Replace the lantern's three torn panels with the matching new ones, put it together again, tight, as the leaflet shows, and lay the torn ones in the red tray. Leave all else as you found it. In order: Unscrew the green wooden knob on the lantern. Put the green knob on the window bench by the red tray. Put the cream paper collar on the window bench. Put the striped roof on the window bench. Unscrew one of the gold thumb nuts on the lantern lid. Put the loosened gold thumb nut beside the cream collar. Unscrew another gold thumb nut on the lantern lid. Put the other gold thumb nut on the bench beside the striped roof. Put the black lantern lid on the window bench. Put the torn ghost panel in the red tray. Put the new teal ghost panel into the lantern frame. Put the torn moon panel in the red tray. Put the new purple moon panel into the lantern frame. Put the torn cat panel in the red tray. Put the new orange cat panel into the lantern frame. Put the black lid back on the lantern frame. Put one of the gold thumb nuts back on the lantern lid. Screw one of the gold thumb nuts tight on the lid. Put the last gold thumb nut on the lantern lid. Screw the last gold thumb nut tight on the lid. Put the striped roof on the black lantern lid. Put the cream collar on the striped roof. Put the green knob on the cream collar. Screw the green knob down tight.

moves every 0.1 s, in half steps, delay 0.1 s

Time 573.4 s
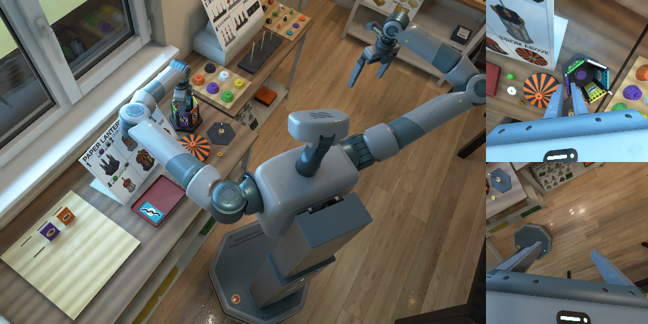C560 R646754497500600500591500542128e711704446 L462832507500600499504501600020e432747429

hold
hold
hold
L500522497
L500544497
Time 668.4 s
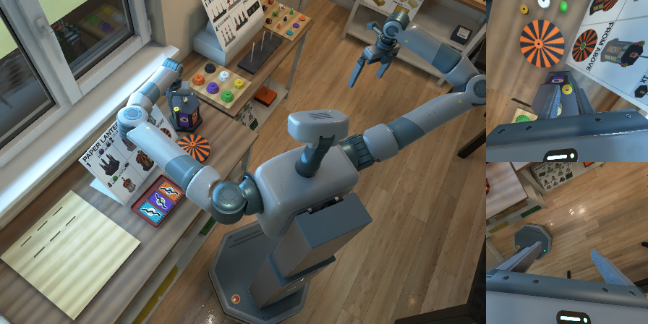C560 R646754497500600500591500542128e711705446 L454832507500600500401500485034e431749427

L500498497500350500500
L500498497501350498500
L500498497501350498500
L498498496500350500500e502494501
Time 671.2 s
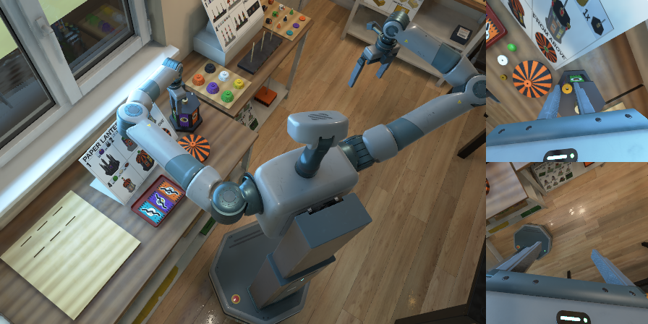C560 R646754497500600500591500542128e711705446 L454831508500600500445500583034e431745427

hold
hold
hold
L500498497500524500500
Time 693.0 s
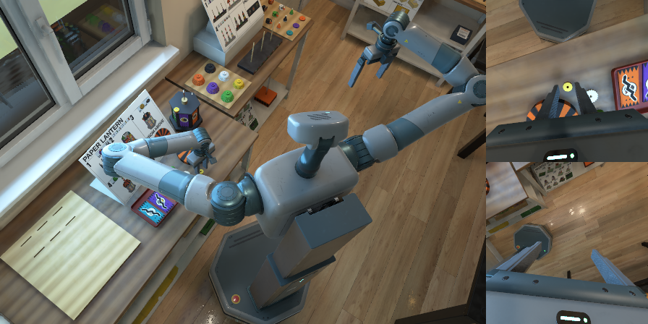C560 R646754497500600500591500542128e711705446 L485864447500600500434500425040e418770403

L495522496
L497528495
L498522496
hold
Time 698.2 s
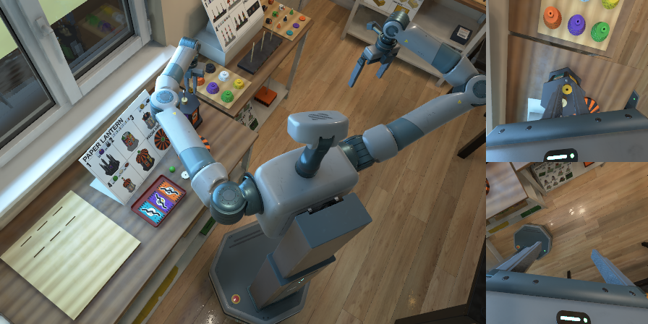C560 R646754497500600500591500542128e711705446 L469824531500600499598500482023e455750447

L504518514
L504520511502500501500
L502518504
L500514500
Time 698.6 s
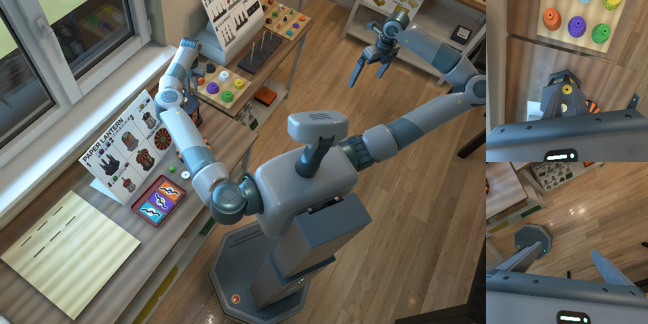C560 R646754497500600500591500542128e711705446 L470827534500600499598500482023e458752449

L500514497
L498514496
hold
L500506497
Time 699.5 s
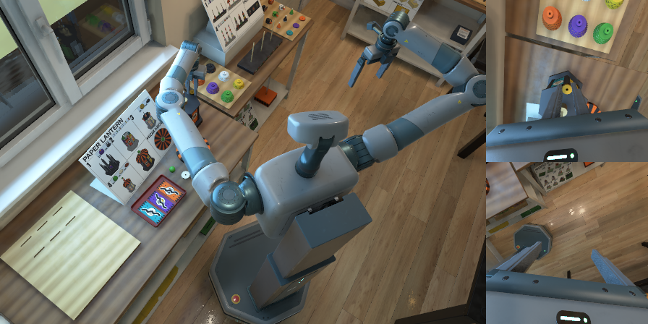C560 R646754497500600500591500542128e711705446 L470831534499600500598501482023e459754450

hold
L500504497500506500500
L500504497500540500500
L500504497500580500500
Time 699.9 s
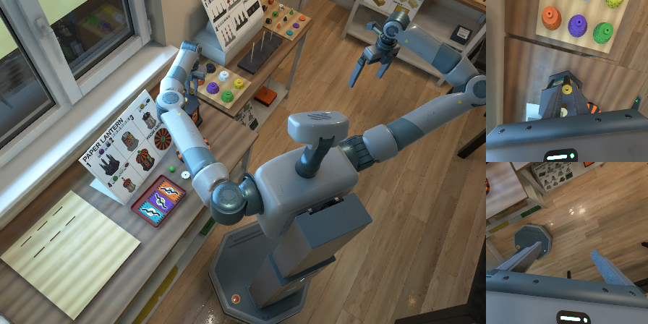C560 R646754497500600500591500542128e711705446 L470831534499600499598500480023e459754450

L500504497501612498500
L500504497500626500500
L500504497500632500500
L498504496500634500500
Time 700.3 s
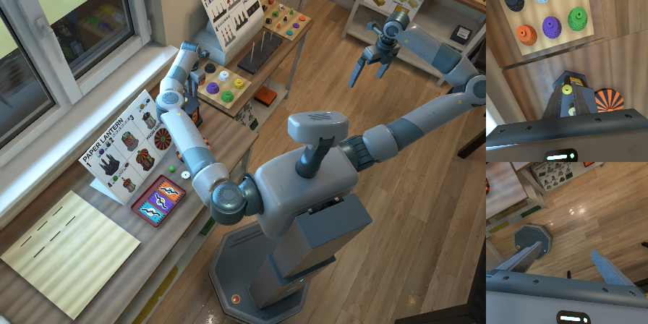C560 R646754497500600500591500542128e711705446 L470831534499600500571500430023e459754450

L498504499500634500500
L498504499500634500500
L498504499500634500500
L498504499500634500500
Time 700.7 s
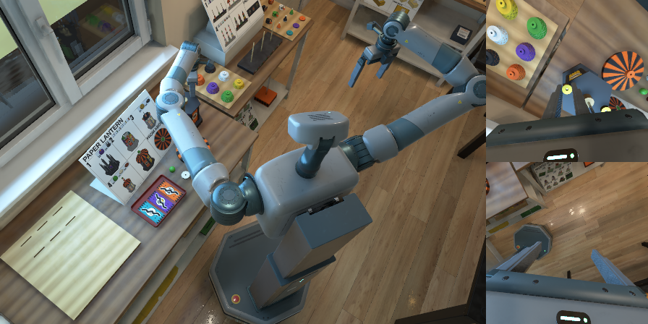C560 R646754497500600500591500542128e711705446 L470831534499600500505500400023e459754450

L498504499500634500500
L498504499500634500500
L498504499500634500500
L498504499500634500500
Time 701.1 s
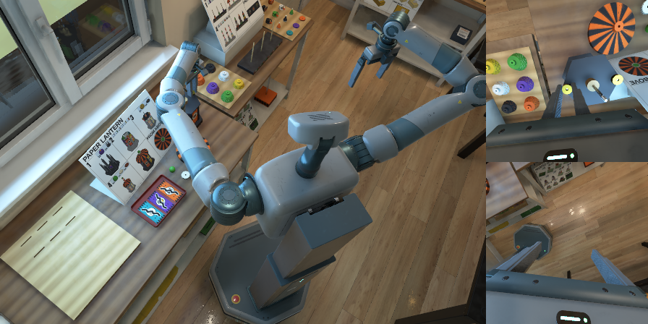C560 R646754497500600500591500542128e711704446 L470831534500600500437500423023e459755450

L498504499500634500500
L498504499500626500500
L498504499500592500500
L498504499500554500500
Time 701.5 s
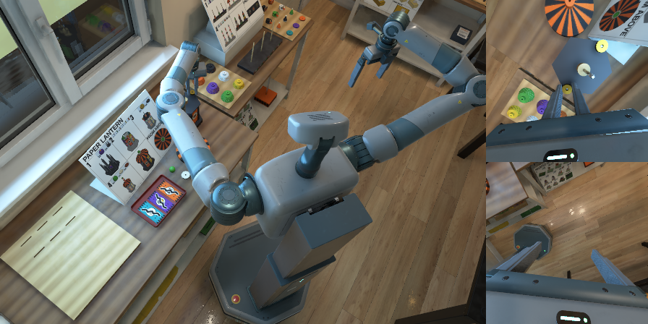C560 R646754497500600500591500542128e711704446 L470831534500600500401500483023e459755450

hold
hold
hold
hold
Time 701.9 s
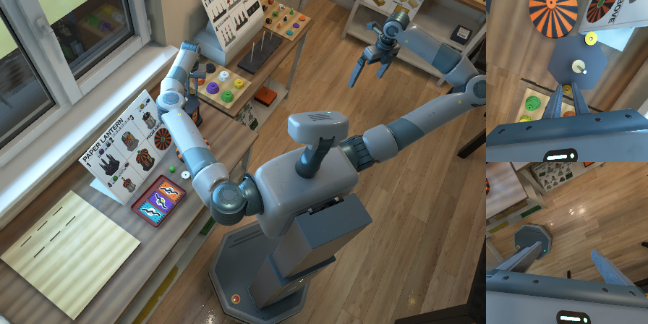C560 R646754497500600500591500542128e711705446 L470831534500600500400500499023e459755450

L498504499501500498515
L498504499501500498511
hold
hold
L498496496502476501500
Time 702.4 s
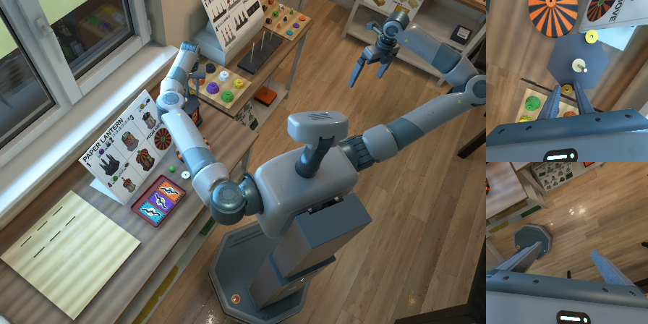C560 R646754498500600500591500542128e711705446 L470832534500600500400500499034e459755450

L498496496502432501500
L500496497500390500500
L501498496500364500500
L501498496500356500500
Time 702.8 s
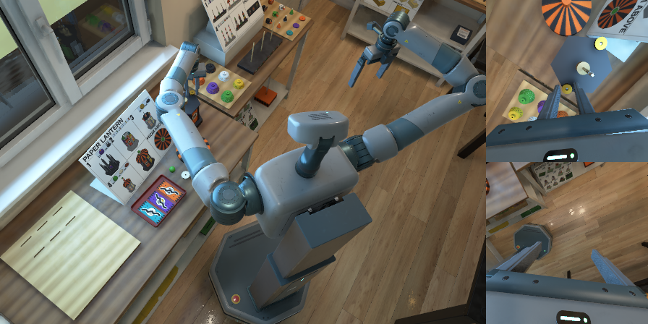C560 R646754497500600500591500542128e711705446 L470832534500600500404500471034e459755450

L501498496500352500500
L498496496500352500500
L500496497500350500500
L500498497500352500500
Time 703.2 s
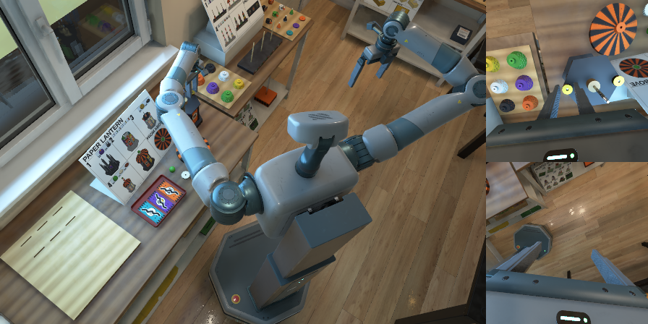C560 R646754497500600500591500542128e711705446 L470832534500600500455500410034e459755450

L500498497500352500500
L498498496500352500500
L498498496502350501500
L498498496502350501500
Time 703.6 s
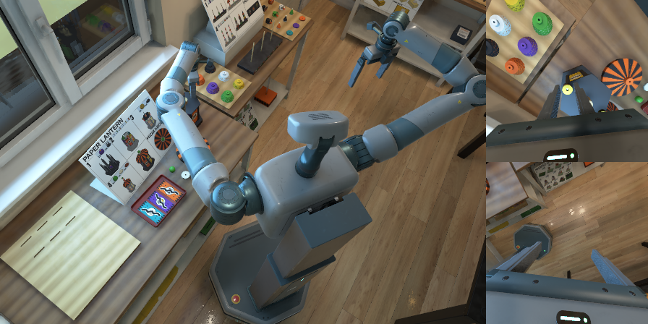C560 R646754497500600500591500542128e711705446 L470832534500600499536499407034e459755450

L498498496502352501500
L500498497501352498500
L500496497501352498500
L500496497500350500500e509494502
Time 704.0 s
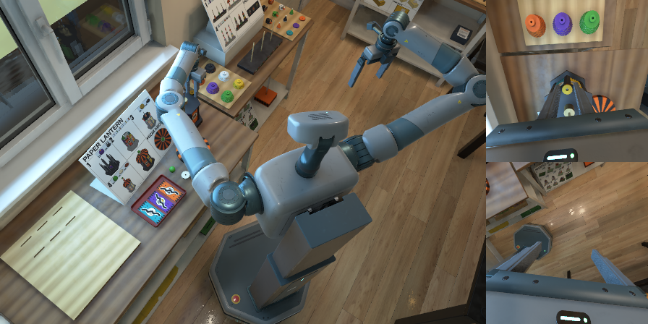C560 R646754497500600500591500542128e711705446 L470832534500600499593500463034e459755450

L500496497500350500500
L500496497500352500500
L500498497500352500500
L500498497500352500500
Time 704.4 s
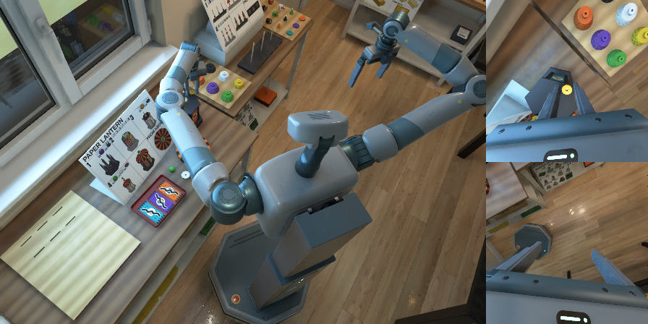C560 R646754497500600500591500542128e711705446 L470832534500600500590500544034e459754450

L498498496500352500500
L501498496500352500500
L500498494499352502500
L501498496499350502500
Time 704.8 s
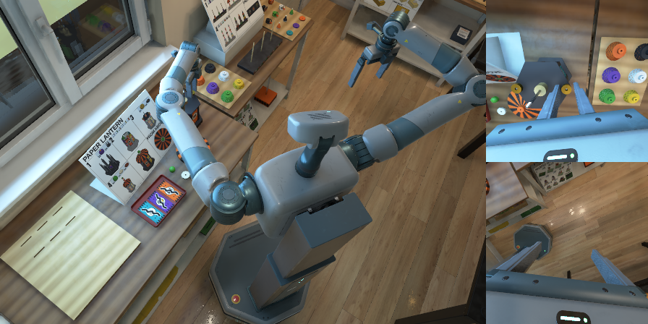C560 R646754497500600500591500542128e711705446 L470832534501600500529500596034e459754450

L500496497500350500500
L500496497500350500500
L498496496500352500500
L498498496500376500500
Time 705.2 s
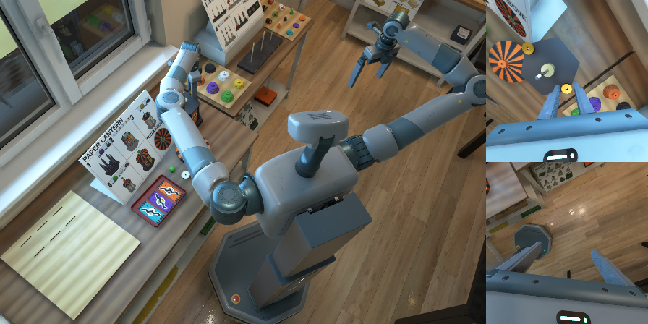C560 R646754497500600500591500542128e711705446 L470831534500600500448500586034e459754450

L501498496500420500500
hold
hold
hold
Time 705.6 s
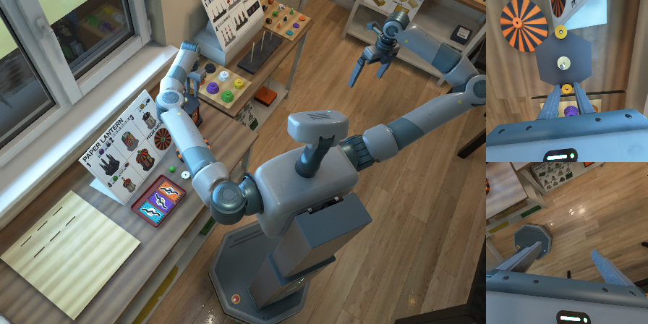C560 R646754497500600500591500542128e711705446 L470831534500600500412500547034e459754450

hold
L498498496500500500466
hold
hold
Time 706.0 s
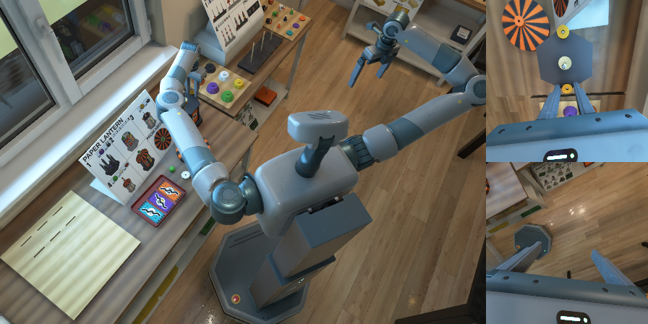C560 R646754497500600500591500542128e711705446 L470831534500600500411500545024e459754450

hold
L500498497500526500500
L500498497500568500500
L500498497500610500500
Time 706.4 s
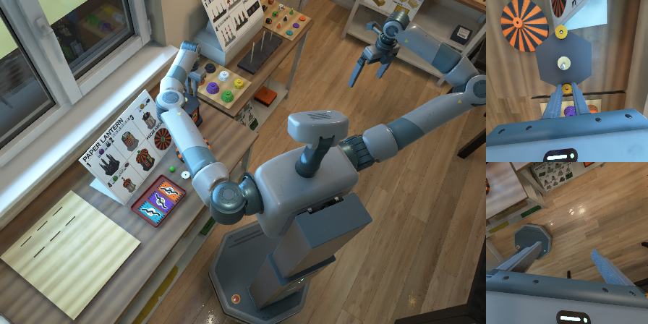C560 R646754497500600500591500542128e711705446 L470831534500600500414500551024e459754450

L500498497500634500500
L498498496500644500500
L498498496500648500500
L500498497500648500500
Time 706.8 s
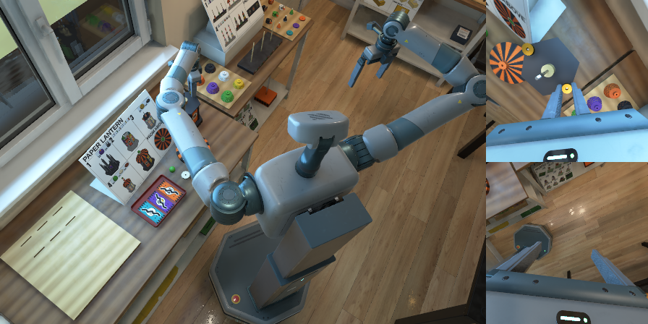C560 R646754497500600500591500542128e711705446 L470831534500600500469500595024e459754450

L498498499500648500500
L498498499500648500500
L498498499500650500500
L498498499500650500500
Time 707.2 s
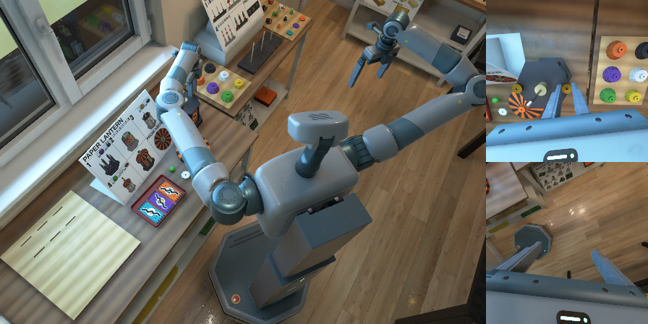C560 R646754497500600500591500542128e711705446 L470831534500600499549501587024e459754450

L498498499500648500500
L500498500501648498500
L500498500501648498500
L500498500501650498500
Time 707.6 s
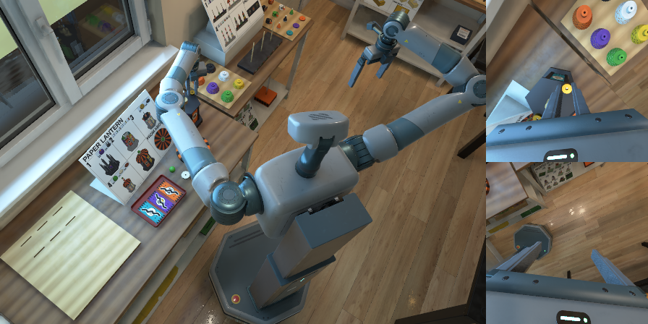C560 R646754497500600500591500542128e711704446 L470831534500600499597500523024e459754449

L500498500500650500500
L500498500500648500500
L500498500500648500500
L500498500501648498500
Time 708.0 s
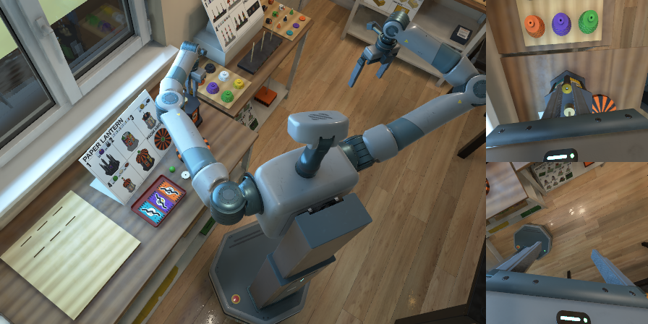C560 R646754497500600500591500542128e711705446 L470832534499600500583500444024e459754450

L501498498501648498500
L501498498501650498500
L501498498500650500500
L501498498500650500500
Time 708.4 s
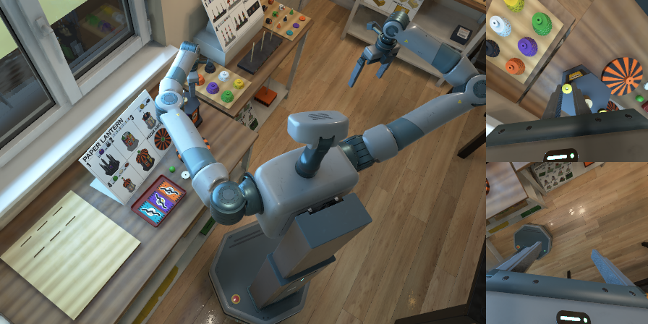C560 R646754497500600500591500542128e711705446 L470832534500600500514500401024e458754449

L501498498500648500500
L501498498500648500500
L501498498500648500500
L501498498500648500500
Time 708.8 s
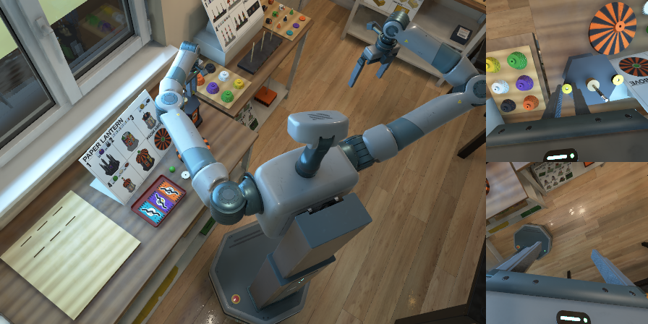C560 R646754497500600500591500542128e711705446 L470832534500600500437500422024e458755449

L503498497500648500500
L503498497500624500500
L503498497500580500500
L501498498500540500500
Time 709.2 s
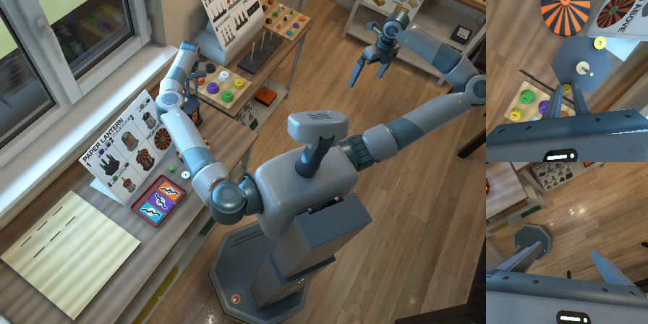C560 R646754497500600500591500542128e711705446 L470832534500600500401500487024e459755449

hold
hold
hold
hold
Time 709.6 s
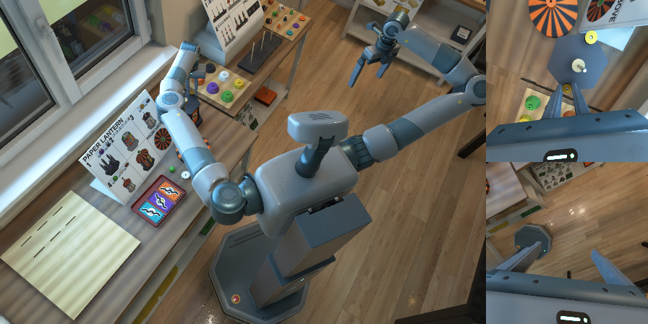C560 R646754497500600500591500542128e711705446 L470832534500600500400500499024e459755450

L500498497500498500514
L500498497500498500511
hold
hold
L498496496500492500500
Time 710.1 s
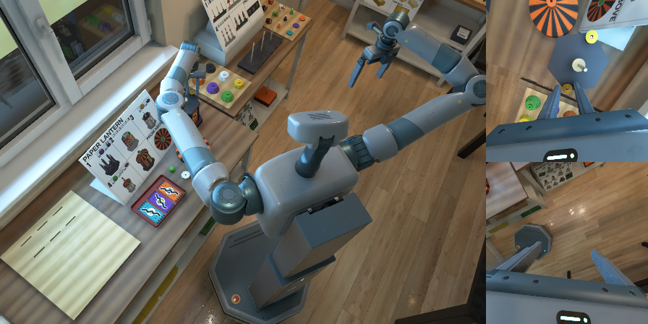C560 R646754497500600500591500542128e711705446 L470832534500600500400500498035e459755450

L498496496500454500500
L498498496500410500500
L500498497500374500500
L500498497500358500500
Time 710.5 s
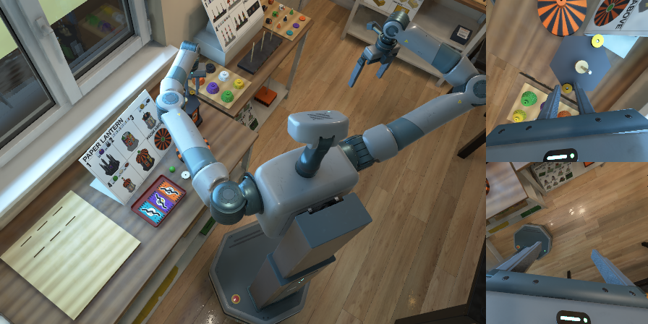C560 R646754497500600500591500542128e711705446 L470831534500600500402500478035e459755450

L500498497500354500500
L500498494500352500500
L500498494500352500500
L500498494500352500500
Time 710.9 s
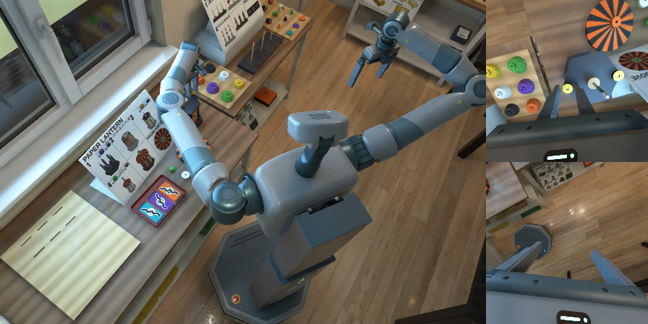C560 R646754497500600500591500542128e711705446 L470832534500600500447500415035e459755450

L498498496500352500500
L500498497500352500500
L500498497500352500500
L500498497500352500500
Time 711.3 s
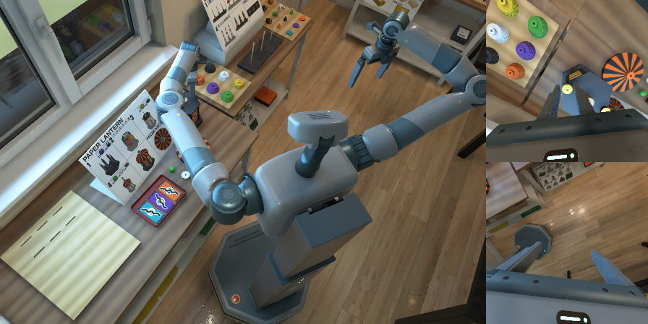C560 R646754497500600500591500542128e711705446 L470832534500600500527500404035e459755450

L500498497502350501500
L500498497502350501500
L500498497502350501500
L500496497500352500500e510496506
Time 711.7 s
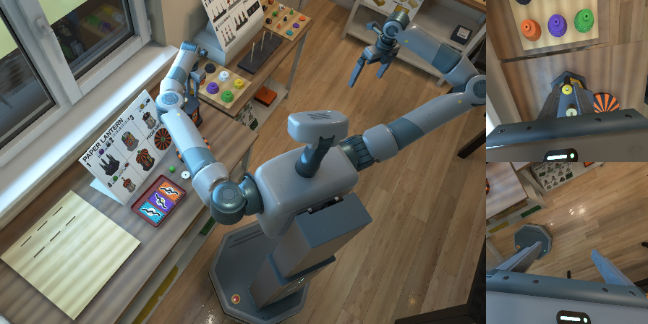C560 R646754497500600500591500542128e711705446 L470832534500600500589500455035e459755450

L500496497500352500500
L500496497500352500500
L500498497500352500500
L500498497500352500500
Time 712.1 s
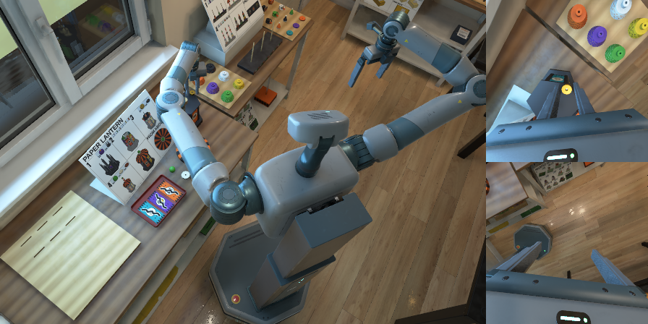C560 R646754497500600500591500542128e711704446 L470831534500600499594500535035e459754450

L500498497500352500500
L498498496502350501500
L500498494502350501500
L498496496500350500500
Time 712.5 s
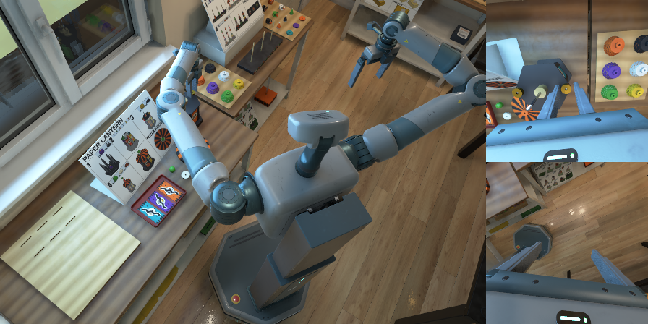C560 R646754497500600500591500542128e711704446 L470831534500600499538500593035e459754450

L500496497500352500500
L500498497500352500500
L500498497500352500500
L498500496500360500500
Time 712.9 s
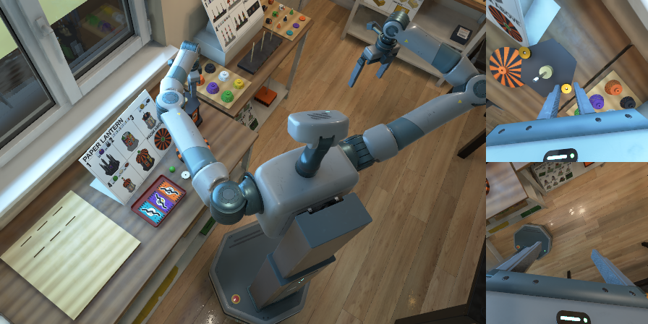C560 R646754497500600500591500542128e711704446 L470831534500600500457500590035e459754450

L498500496500398500500
L498500496500442500500
L500498494500476500500
hold
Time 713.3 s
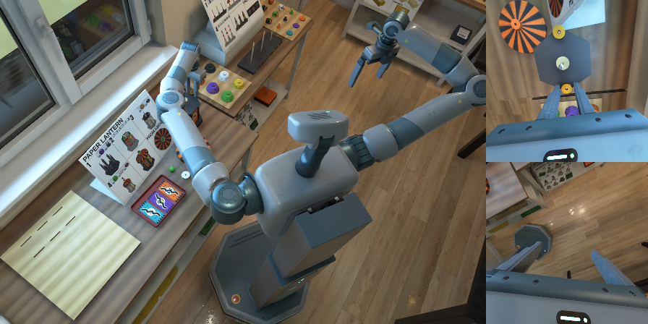C560 R646754497500600500591500542128e711704446 L470832534500600500412500548035e459754450

hold
L500498497500500500465
hold
L500498497
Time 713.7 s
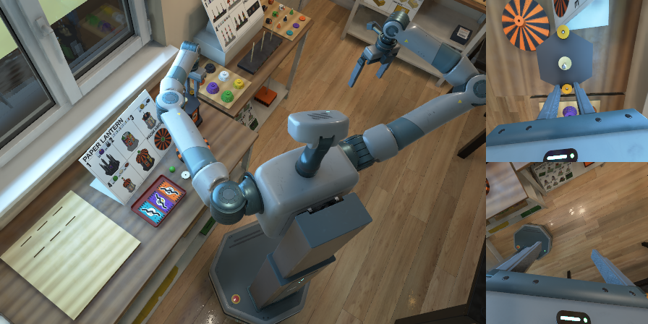C560 R646754497500600500591500542128e711704446 L470832534500600500411500545033e459754450

hold
L500498497500508500500
L500498497500546500500
L500498497500590500500
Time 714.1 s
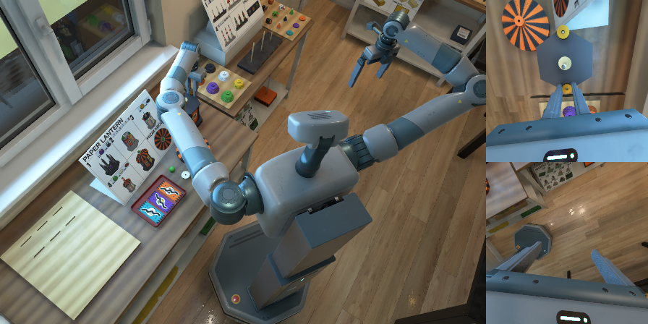C560 R646754497500600500591500542128e711704446 L470832534500600500411500545024e459754450

L500498497500626500500
L500498497500640500500
L500498497501646498500
L498498499501648498500
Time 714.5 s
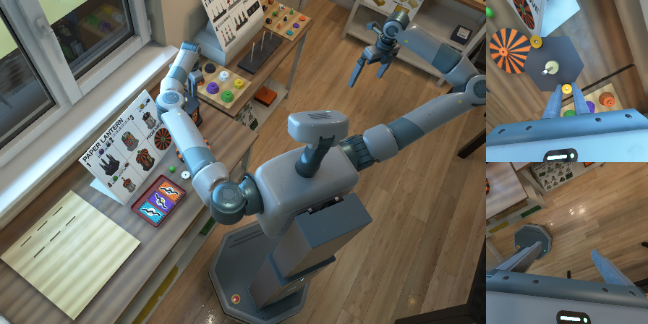C560 R646754497500600500591500542128e711704446 L470832534500600500450500587024e459754450

L498498499500648500500
L498498499500648500500
L498498499500648500500
L498498499500650500500
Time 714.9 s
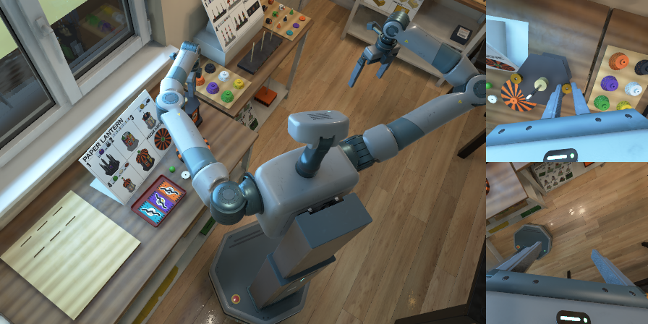C560 R646754497500600500591500542128e711704446 L470832534500600500529500596024e459754450

L498498499500650500500
L498498499500650500500
L500498497500648500500
L500498497500648500500
